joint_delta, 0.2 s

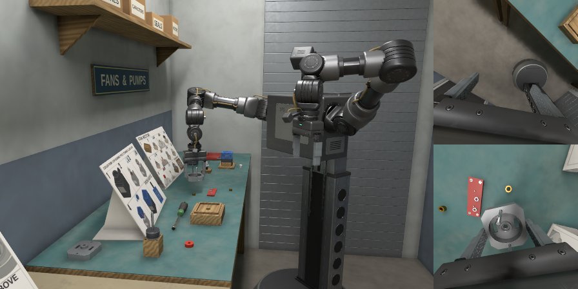R joints 105 46 -119 117 -69 1 82, 460 -326 883, 0 0 -100, 97 -23 0, 80. L joints 145 49 -129 120 -79 32 137, 426 372 1102, 0 0 -100, -26 -97 0, 110. Torso joints 706. Base. Camera 1228 1126 1344, -52 -84 -19, -85 53 0

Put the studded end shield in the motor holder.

R514469513497491523544490 L501501499500499500498500 B500500500
